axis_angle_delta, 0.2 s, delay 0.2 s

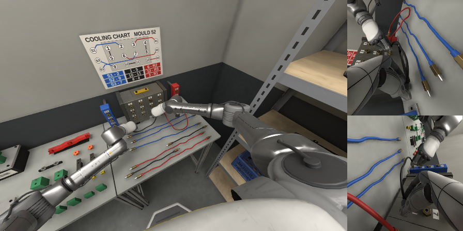R 753 -86 78, 65 11 -75, -21 98 -3, 0, tips 18 40 122, 19 61 124, 7 48 68, -11 46 60. L 687 109 57, 59 25 -76, -39 92 0, 0, tips 18 -40 123, 19 -62 124, 7 -49 69, -11 -46 61. Base. Camera 130 -27 713, 65 -22 -73, -32 -95 0

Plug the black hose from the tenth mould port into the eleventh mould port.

right position: 0.9 0.3 0.1; rotation: 0.04 -0.80 0.60 0.3; thumb: 0.3 2.5 -1.2; index: 0.5 -2.3 -1.4; middle: 0.0 0.0 0.1; ring: 0.0 0.0 0.0
left position: 0.1 0.0 -0.1; rotation: -0.62 0.62 -0.48 0.1; thumb: 0.0 -0.6 -0.2; index: 0.1 0.6 -0.3; middle: 0.0 0.0 0.0; ring: 0.0 0.0 0.0
base: 0.0 0.0 0.0
